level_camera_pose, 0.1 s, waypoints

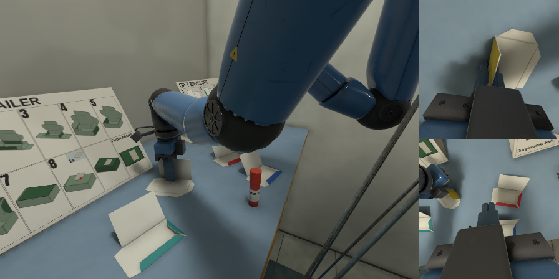R 55 118 581, -37 89 26, 59 0 81, 0. L -121 308 508, 0 100 1, -14 1 -99, 9. Base. Camera 321, -1 35 94, 100 2 0
R514530395463589526559500581000 L470577377500600501486501401009 B500500500

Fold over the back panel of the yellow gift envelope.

R514529395463589525558501581005 L470577377501600501486501401000
